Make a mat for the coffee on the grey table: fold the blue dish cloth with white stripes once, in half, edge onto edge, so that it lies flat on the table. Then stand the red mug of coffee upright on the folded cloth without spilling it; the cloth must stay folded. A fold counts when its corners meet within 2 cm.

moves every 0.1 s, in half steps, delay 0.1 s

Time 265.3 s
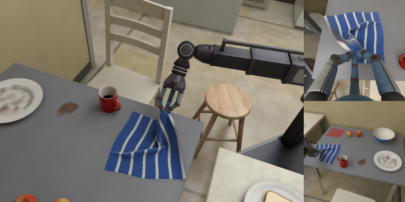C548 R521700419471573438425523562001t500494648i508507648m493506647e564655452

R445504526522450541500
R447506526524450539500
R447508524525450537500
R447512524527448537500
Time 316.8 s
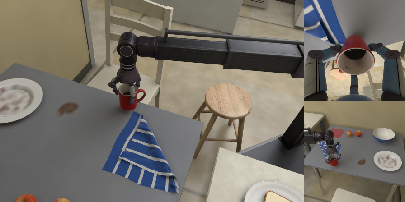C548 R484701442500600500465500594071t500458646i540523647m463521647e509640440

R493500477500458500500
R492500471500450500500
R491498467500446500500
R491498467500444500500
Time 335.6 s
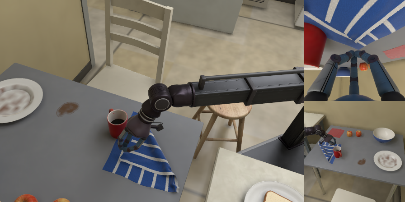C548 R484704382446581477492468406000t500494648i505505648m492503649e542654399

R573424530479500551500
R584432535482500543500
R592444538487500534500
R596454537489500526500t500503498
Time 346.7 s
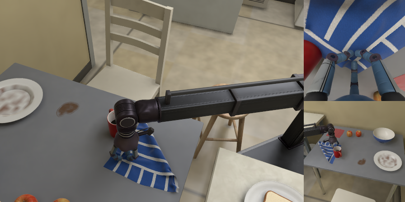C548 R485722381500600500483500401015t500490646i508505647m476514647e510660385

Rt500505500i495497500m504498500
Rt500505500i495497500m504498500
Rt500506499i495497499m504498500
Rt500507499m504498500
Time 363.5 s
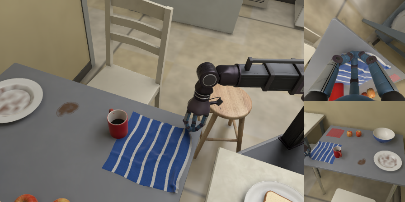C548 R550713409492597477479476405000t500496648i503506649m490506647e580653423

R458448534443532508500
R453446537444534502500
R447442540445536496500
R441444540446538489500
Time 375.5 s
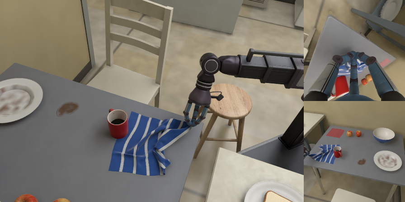C548 R549708412483588456474453416000t500497648i501507648m488505648e584653436

R450436521447530495500
R443440524450530491500
R437446527454528488500
R433452529460526485500
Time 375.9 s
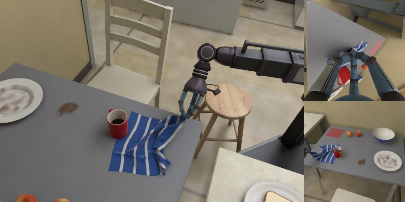C548 R542698414475572436461432438000t500497648i501507648m489505648e582653448

R429460530465526483500
R424466531469526478500
R422474531474524475500
R422482531478524475500
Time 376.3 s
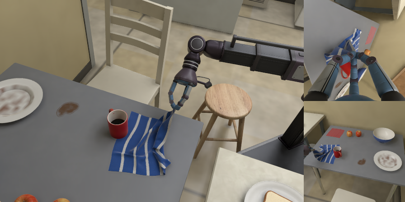C548 R531691418471561426447425460000t500497648i501507648m489505648e573653457

R431490528485520476500
R444496522491516479500
R464500515
hold
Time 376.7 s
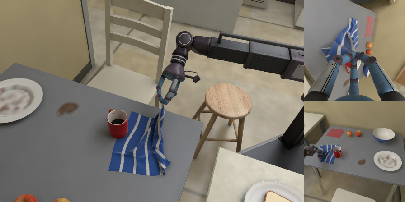C548 R520688422470557423434430474000t500497648i501507648m489505648e562653463

R492500503500502498500
hold
R500500500
hold
hold
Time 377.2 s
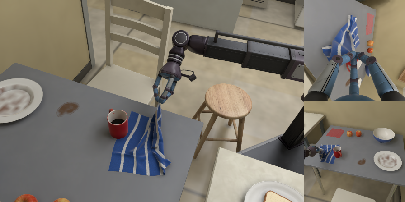C548 R518688423470557423431432476000t500497648i501507648m489505648e560653463

hold
R488500504499504494500
R473502510496510486500
R452510517497516476500
R437518523500522468500
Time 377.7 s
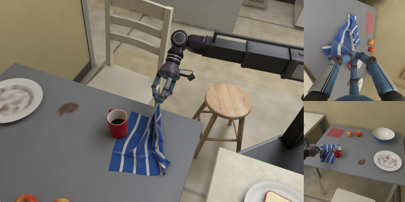C548 R515689424470558424428434478000t500497648i501507648m489505648e558653464

R429528526505526463500
R427536526510530458500
R431544524516532457500
R434552521520534455500
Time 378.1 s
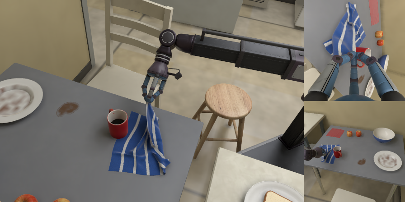C548 R505693428473565429414451488000t500497648i501507648m489505648e547653465

R440558518526534456500
R448560517532536457500
R456560514539534460500
R465556509543532462500i478481480
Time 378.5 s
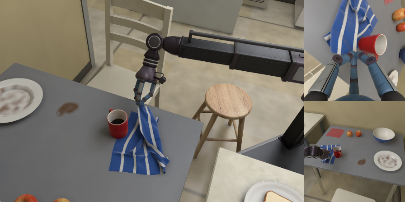C548 R495704432479582447403477501000t500497648i500507648m488504648e532653459

R473554506548530465500
R478548503550528467500
R484540500554524470500m526488483
R488530498557518474500
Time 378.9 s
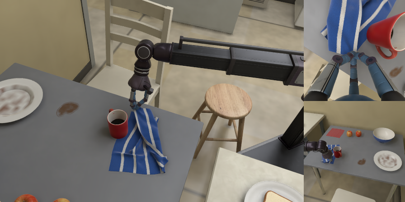C548 R491711433488594469401492511000t500497648i500507648m488504648e525653450

R492518497552512479500
R494508497542508484500
R498502498527504490500
hold
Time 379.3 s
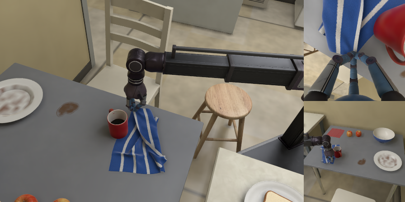C548 R490715434498600496401499517000t500497648i500507648m488504648e517653436

hold
R500500500
hold
hold
R500506500
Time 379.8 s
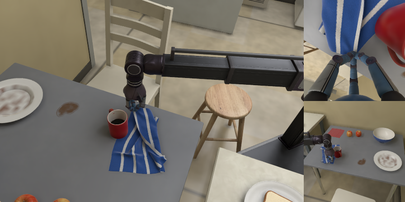C548 R490715434500600500402500517000t500497648i500507648m488504648e516653432

R500516500e498516500
R500530500e498530500
R500536500e498536500
R500530500e498530500
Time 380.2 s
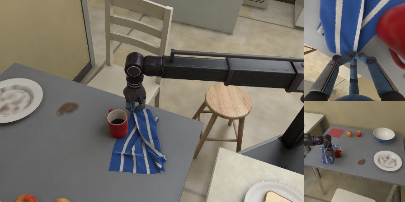C548 R490717434500600500402500517000t500497648i500507648m488504648e516655432

hold
hold
hold
hold
R495500505
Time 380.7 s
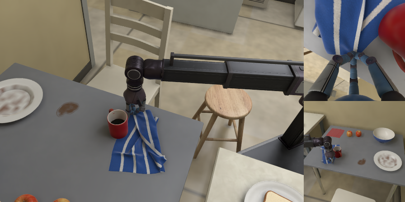C548 R490720434500600500402500517000t500497648i500507648m488504648e516659432

R491500507
hold
hold
hold
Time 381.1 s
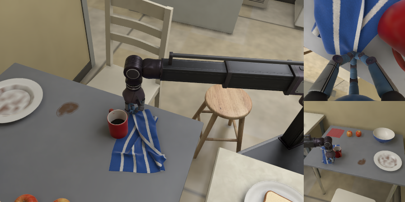C548 R489720434500600500402500517000t500497648i500507648m488504648e515659433

hold
Ri478483481
Rt500512492i487488487m519492488
Rt500495497i503498496m505500495
Rt500485499i515505499m495506499
Rt500482500i517506500m494507499
Rt500485501i518505501m492507501
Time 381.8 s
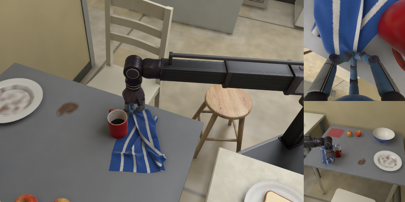C548 R489720435500600500402500517009t500488646i507508646m487507646e514659433

Rt500494500i509501500m496503500
Rt500499500i503499500m499501500
Rt500501500
hold
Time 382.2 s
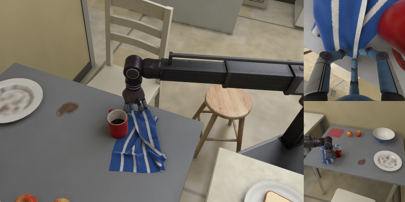C548 R489720435500600500402500517028t500478646i519511646m481511646e514659433

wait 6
R500496500
R500486500e498486500
R500468500e498468500
R500450500e498454500
R500432500e498444500
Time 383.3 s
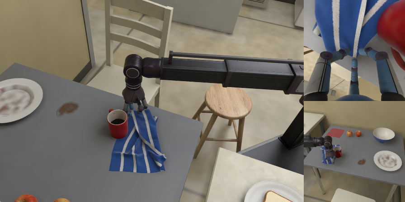C548 R489718435500600500402500517027t500479646i519511646m482511646e514655433

R500426500e498440500
R500426500e498438500
R500424500e498438500
R500426500e498438500
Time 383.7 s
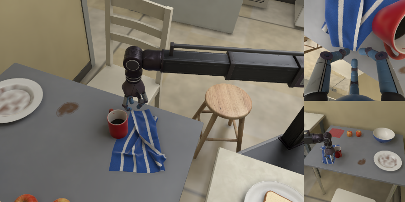C548 R489709435500600500402500517027t500479646i519511646m482511646e514648433

R500426500e498438500
R500430500e498438500
R500444500e498444500
R500462500e498462500
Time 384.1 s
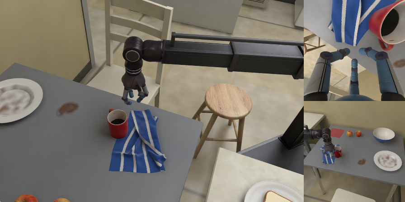C548 R489699435500600500402500517027t500479646i519511646m482511646e514638433

hold
hold
hold
hold
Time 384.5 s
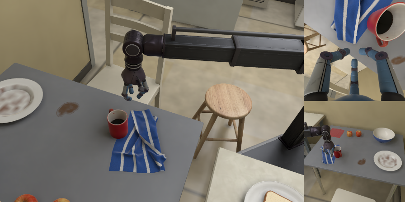C548 R489694435500600500402500517027t500479646i519511646m482511646e514633433

R490500485500508500500t500494500i505503500m494503500
R479500467500518500500t500488500i510506500m490506500
R465500440500532500500t500484500i514508500m486508500
R453500420500542500500t500482500i516509500m484509500
R445500407500548500500t500482500i516510500m484509500
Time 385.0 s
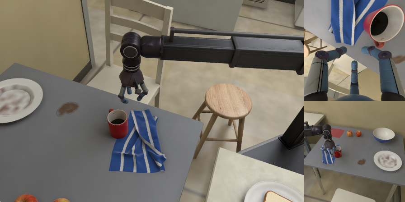C548 R486694429500600500404500528052t500465647i529517646m471517646e510633427

R442500403500552500500t500482500i516510500m483509500
R450500414500546500500t500482500i516510500m483509500
R460500431500536500500t500486500i513508500m487508500
R476500455500522500500m492505500
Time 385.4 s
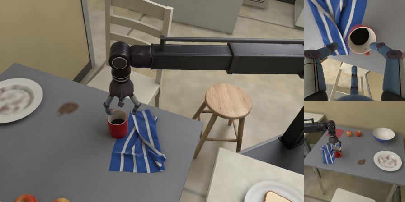C548 R477694415500600500414500552097t500442647i549528647m451528647e502633414

R487500478500512500500i504502500
hold
hold
hold
